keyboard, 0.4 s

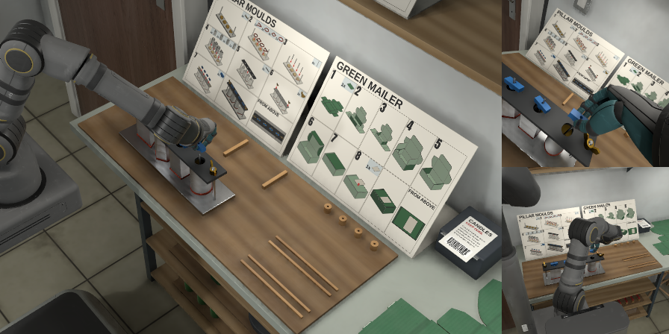R -108 1176 1235, -14 96 23, 73 -6 68, 8, tips 13 29 104, 20 50 105, 6 49 105. Base. Camera 1349, 1 71 70, 100 -1 0

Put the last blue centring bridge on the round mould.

> f7 i1 x8
